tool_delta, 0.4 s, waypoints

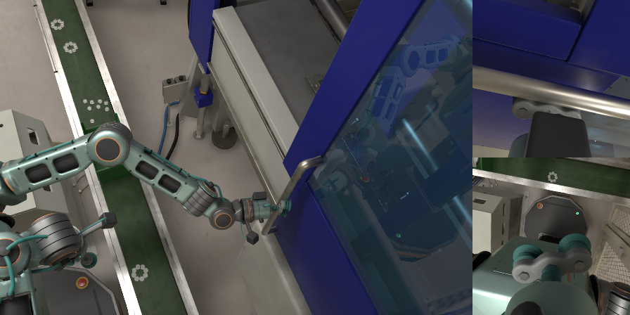R -196 936 257, 4 99 17, 74 8 -67, 40. L 295 1123 453, 99 0 14, 0 -100 0, 40. Camera 1723, 12 88 47, 99 -13 0

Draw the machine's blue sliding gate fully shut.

R501499500500500500500 L607500479500513500500
